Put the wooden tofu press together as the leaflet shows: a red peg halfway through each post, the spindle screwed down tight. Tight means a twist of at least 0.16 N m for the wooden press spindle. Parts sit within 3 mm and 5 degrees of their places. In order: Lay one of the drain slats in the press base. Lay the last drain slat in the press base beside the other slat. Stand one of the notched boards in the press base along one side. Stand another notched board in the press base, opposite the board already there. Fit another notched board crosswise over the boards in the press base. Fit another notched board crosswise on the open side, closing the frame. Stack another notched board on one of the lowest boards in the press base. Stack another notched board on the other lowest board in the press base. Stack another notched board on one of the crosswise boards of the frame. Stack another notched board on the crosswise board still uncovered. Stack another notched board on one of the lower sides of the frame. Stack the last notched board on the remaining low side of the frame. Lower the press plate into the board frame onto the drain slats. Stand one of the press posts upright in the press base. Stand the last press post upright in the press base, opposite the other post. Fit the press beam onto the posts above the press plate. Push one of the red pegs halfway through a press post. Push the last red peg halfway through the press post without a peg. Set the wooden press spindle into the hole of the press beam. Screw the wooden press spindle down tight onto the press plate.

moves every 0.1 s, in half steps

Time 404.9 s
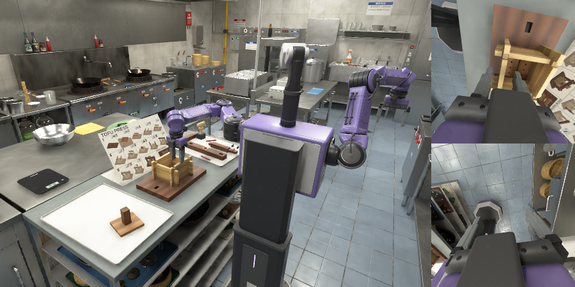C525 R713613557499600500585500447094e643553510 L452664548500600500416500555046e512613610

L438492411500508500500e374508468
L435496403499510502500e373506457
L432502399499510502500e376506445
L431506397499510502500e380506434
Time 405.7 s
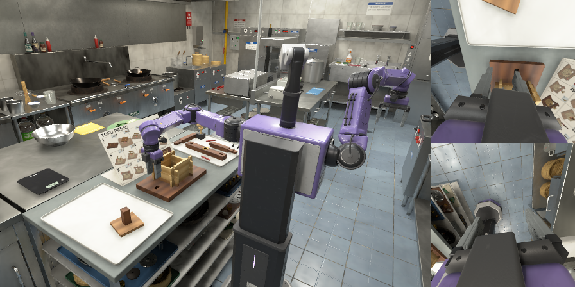C525 R712613557500600500585500447094e643554510 L431665515500600501423500563046e470615588

L439520393499510502500
L440522392499510502500
L439522393497510501500
L440522396497510503500
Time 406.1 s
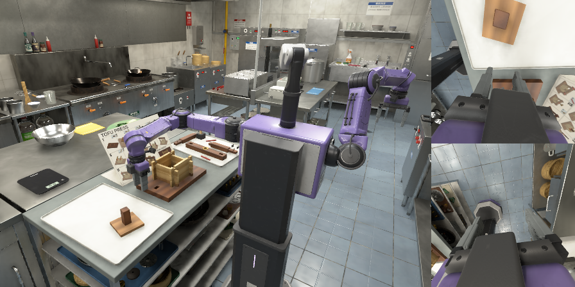C525 R712613557499600500585501447094e643554510 L419670493501600500427500569046e458616571

L445522400498510504500
L449524406498508504500
L455526422499506502500
L464528441499506502500
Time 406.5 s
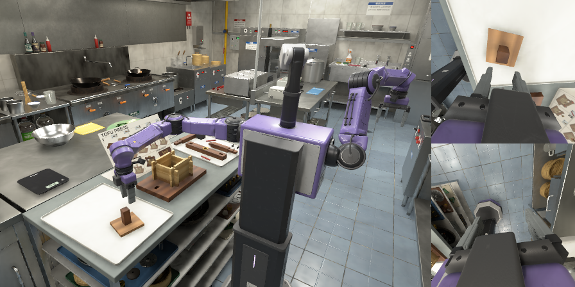C525 R712613557499600500585501447094e643554510 L411674477500600500431500572046e451617553

L474528463
L485526478
L492520492
L497514497
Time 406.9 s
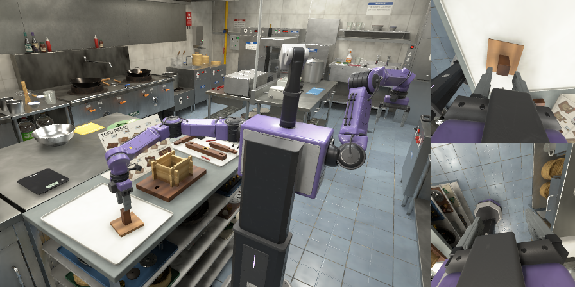C525 R712613557500600500585500447094e643554510 L408678473500600500432500573046e450618546

hold
L500504500
hold
hold
hold
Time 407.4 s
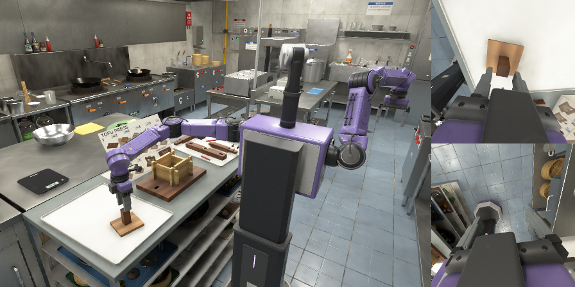C525 R712613557500600500585500447094e643554510 L408679473499600500432500573046e450618547

hold
L500502500
L498506499
L498512499
L498516499
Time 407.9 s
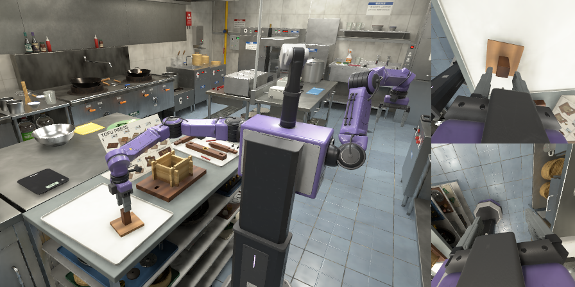C525 R712613557500600500585500447094e643554510 L408680473499600500432500573046e450618546

L500520500
L500524500
L500528500
L500528500
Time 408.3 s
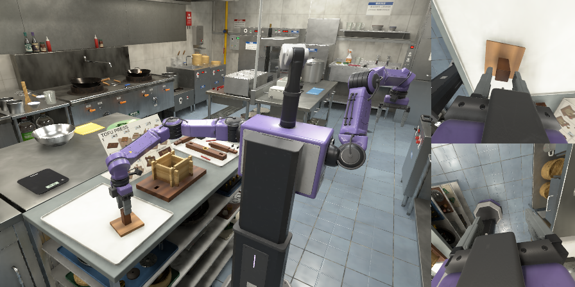C525 R712613557500600500585500447094e643554510 L408684473499600500431500573046e450619546

L500526500
L500522500
L500516500
L503510499
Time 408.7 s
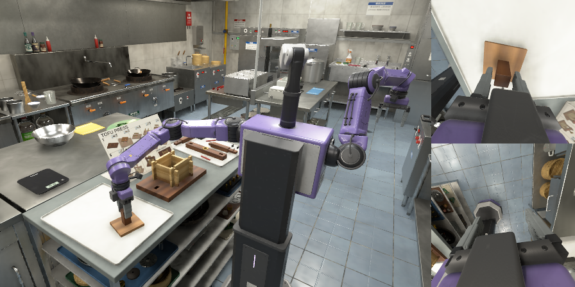C525 R712613557500600500585500447094e643554510 L408688474499600500432500573046e450620545

L501506498
hold
L500502500
hold
hold
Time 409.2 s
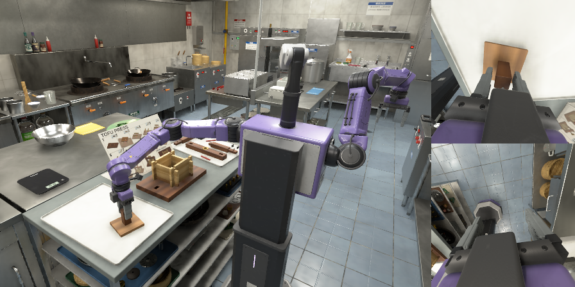C525 R712613557500600500585500447094e643554510 L408689473499600500431500573046e450620545

hold
L500500500500502500460
L500500500500502500460
L500500500500500500466
hold
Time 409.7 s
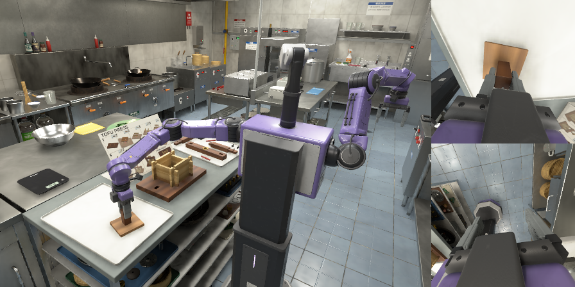C525 R713613557500600500585500447094e643554510 L408689473499600500432500573034e450620545

hold
hold
L500500500500500500514
L500500500500500500506
hold
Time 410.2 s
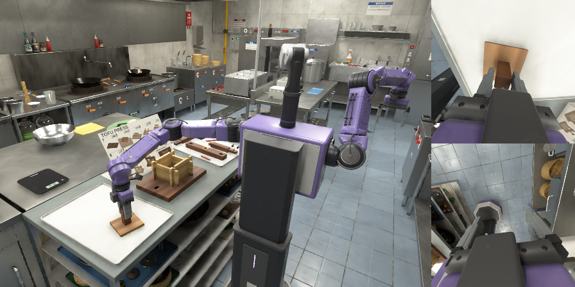C525 R712613557500600500585500447094e643554510 L408689473499600500432500573040e450620545

hold
L500498500
L500494500
L500490500
L500488500
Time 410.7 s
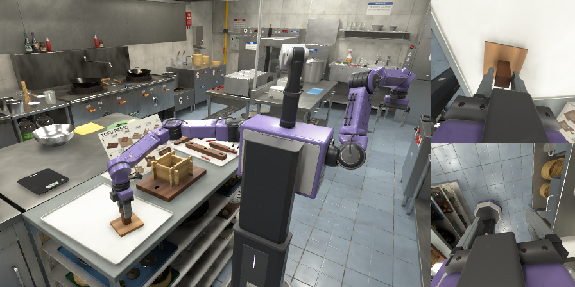C525 R712613557500600500585500447094e643554510 L408688473499600500432500573040e450620546

hold
hold
hold
L501500498500500500460
hold
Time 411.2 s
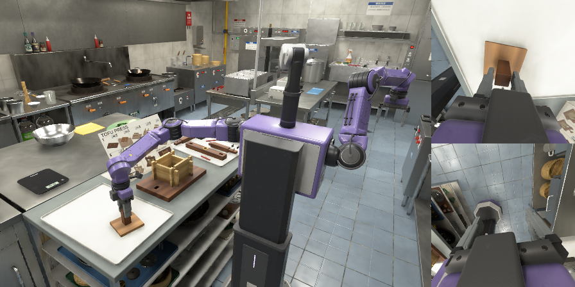C525 R712613557500600500585500447094e643554510 L408687473499600500432500573031e450620546

hold
L500498500
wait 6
L502492501
L502486501
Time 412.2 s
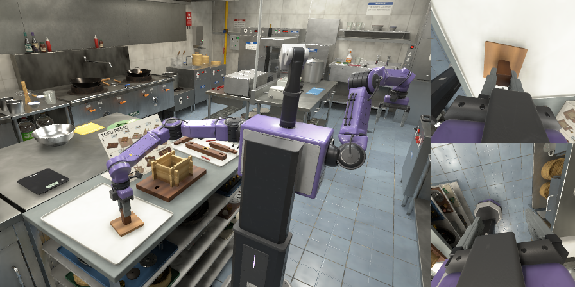C525 R712613557500600500585500447094e643554510 L408687473499600500432500573029e450620546

L502474501
L499464502
L501452503
L502444505
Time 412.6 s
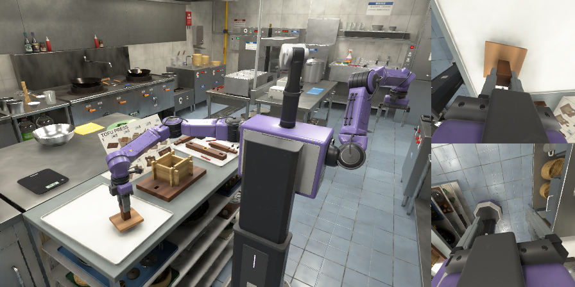C525 R712613557500600500585500447094e643554510 L408680474499600500432500573029e450618547

L508438517
L513436532501498498500
L521438553501494498500
L527440570501494498500
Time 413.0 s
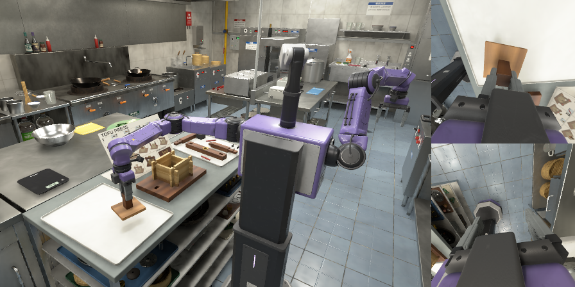C525 R712613557500600500585500447094e643554510 L410670478500600500431500572029e451615552

L533444586500492500500
L539444597500492500500
L542446601501490498500
L544446601501490498500e545504589
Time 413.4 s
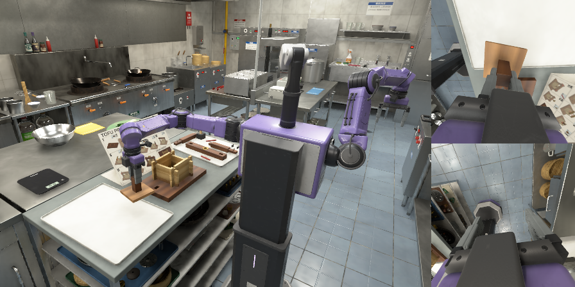C525 R712613557500600500585500447094e643554510 L417659497499600499427500568029e457615569

Re499494502 L544448599501490498500e549502584
L544452601501492498500
L543462603503492499500
L542468605503492499500
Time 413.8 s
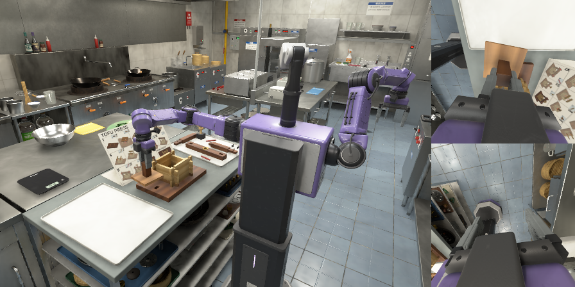C525 R712613557500600500585500447094e643553510 L424652514499600499423500564029e466616583

L541476607503492499500
L541482607501492498500
L542488605501492498500
L544492606501490498500
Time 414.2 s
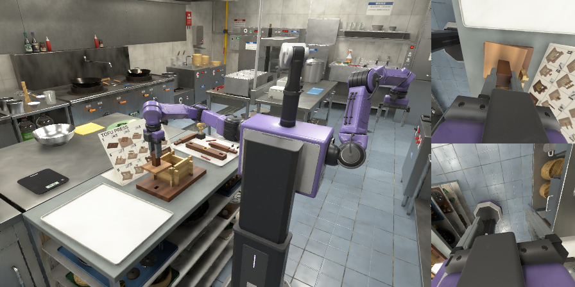C525 R712613557500600500585500447094e643553510 L432649533500600499420500560029e479616596

L544496606503490499500e594500555
L542498605502492501500e597502548
L541500602500492500500e599500542
L541502598500492500500e599496534
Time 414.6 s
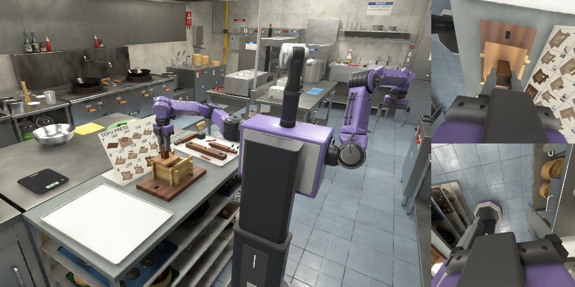C525 R712613557500600500585500447094e643554510 L439649551500600499417500556029e497617606

L536506583e586496524
L529510565503496499500e566498518
L519516543
L509518525501498498500
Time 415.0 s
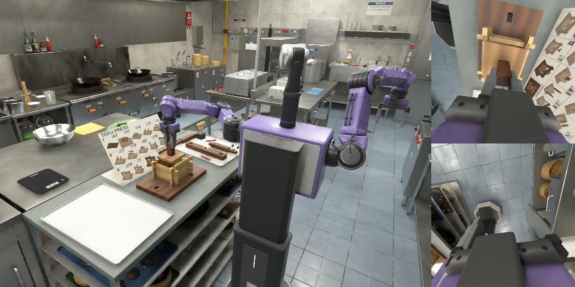C525 R713613557500600500585500447094e643554510 L444651562500600500416500554029e510617609

L503512512500498500500
L500510504
hold
hold
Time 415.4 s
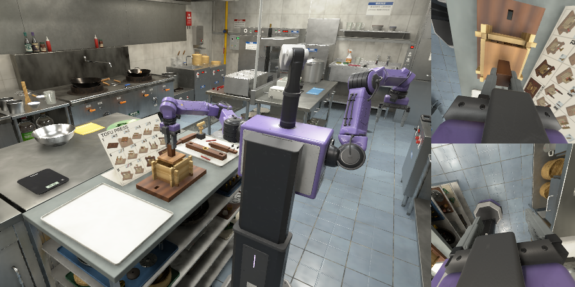C525 R712613557500600500585500447094e643555510 L444653563500600500415500553029e511617609

hold
L501500498
hold
L501502498
L500504500
L502510501
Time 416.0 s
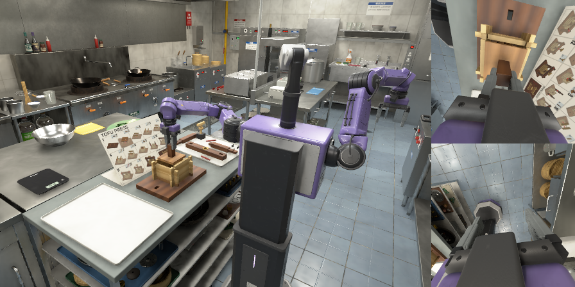C525 R712613557500600500585500447094e643555510 L444653563500600500415500553029e511618609

L503514499499500502500
L503518499
L501520498
L501522498
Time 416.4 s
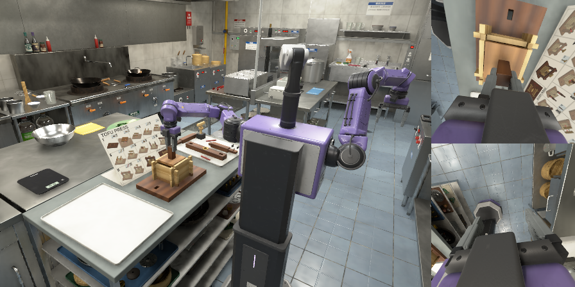C525 R712613557500600500585500447094e643555510 L444657563499600500415499553029e513619610

L503524499e504516500
L500526500e504518500
L500526500e504516500
L500524500e503512499
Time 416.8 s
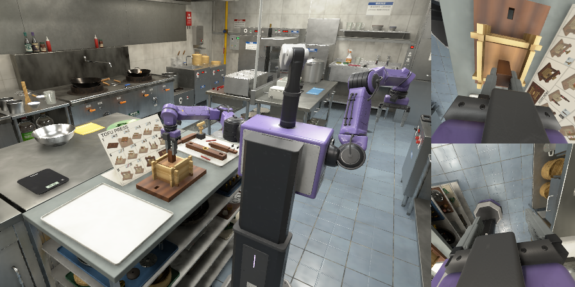C525 R712613557500600500585500447094e643554510 L444662563499600500415499553029e513622610

L500524500
L500520500
L500518500
L501512498
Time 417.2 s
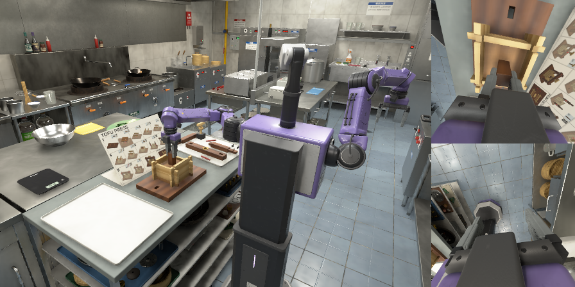C525 R712613557500600500585500447094e643554510 L444665563499600500415499553029e514623609

L501508498
hold
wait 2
L502500501
L502502501
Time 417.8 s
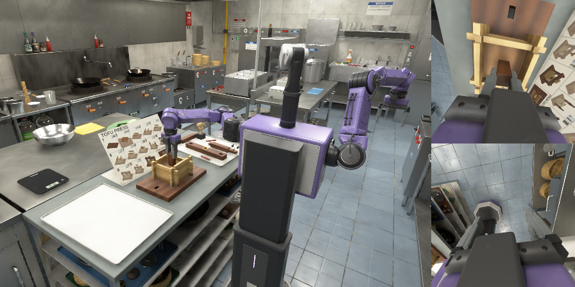C525 R712613557500600500585500447094e643554510 L444666563499600500415499553029e514624609

L502506501
L500508500
L502512501
L502516501
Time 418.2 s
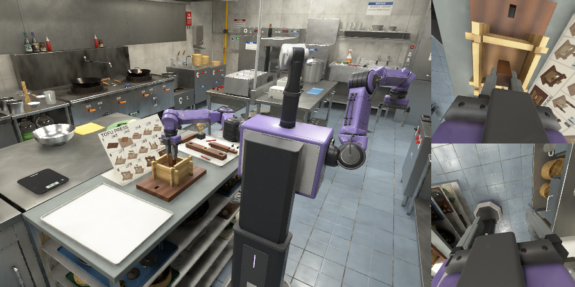C525 R712613557500600500585500447094e643554510 L444668563499600500415499553029e514624609

L502518501
L500518500
L500518500e505516498
L500518500499500502500e505516498
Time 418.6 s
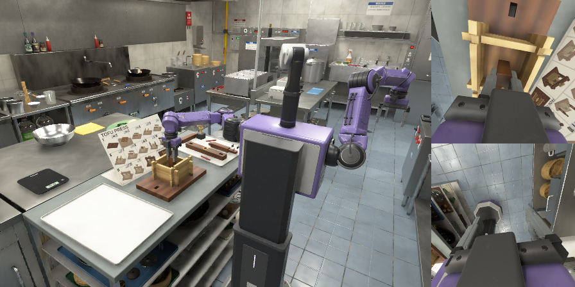C525 R712613557500600500585500447094e643554510 L444672563499600500415499553029e515626609

L500520500e505514498
L500520500e503510499
L500518500
L500518500
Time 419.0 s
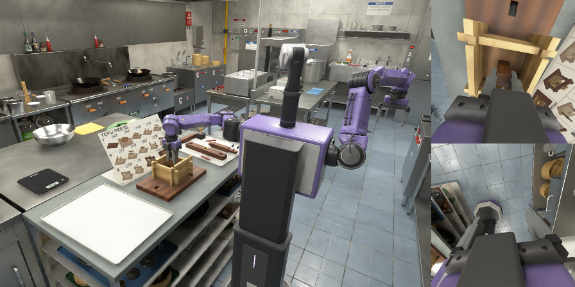C525 R712613557500600500585500447094e643554510 L444675563498600499415499553029e516628609

L500514500
L500512500
L501508498
L501506498
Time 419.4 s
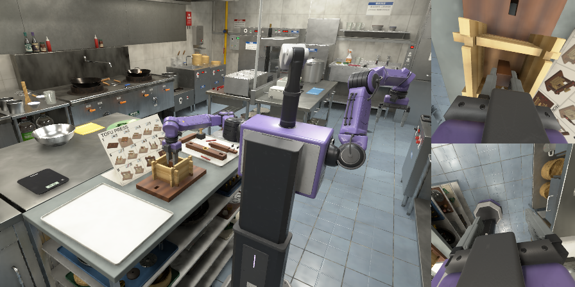C525 R712613557500600500585500447094e643554510 L444678563498600499415499553029e516629609

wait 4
L501504498
hold
hold
L501506498500500500515
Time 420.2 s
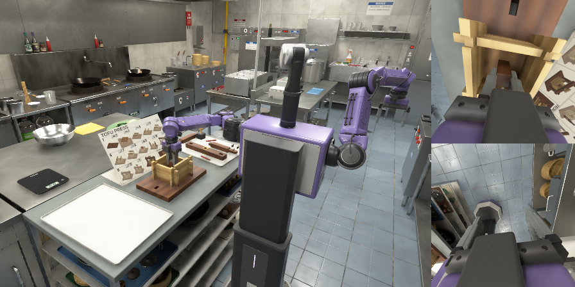C525 R713613557500600500585500447094e643554510 L444678563499600500415499553029e516628609

L501506498500500500511
hold
hold
L500498500
hold
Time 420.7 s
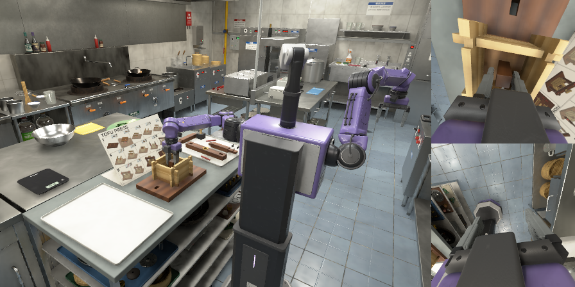C525 R712613557500600500585500447094e643554510 L444678563499600500415499553040e516629609

hold
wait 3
L500496500
L500490500
L500480500
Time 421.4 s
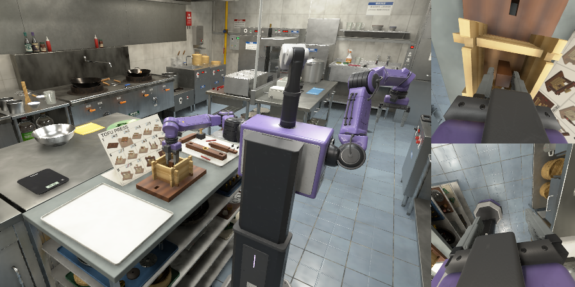C525 R712613557500600500585500447094e643554510 L444678563499600500415499553040e516628609

L500472500
L500460500e497490501
L500452500e496488500
L501444498e493484501
